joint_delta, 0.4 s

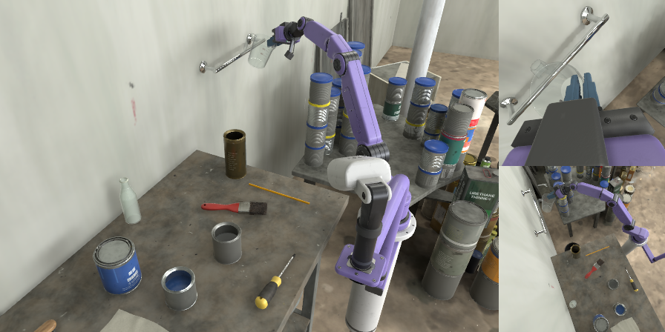R joints 47 -8 35 51 21 38 -6, 611 -464 377, 78 -35 -52, -54 -79 -27, 10. Camera -70 960 902, 40 -71 -58, -88 -48 -2

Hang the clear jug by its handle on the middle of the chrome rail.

R521461523544586389445490
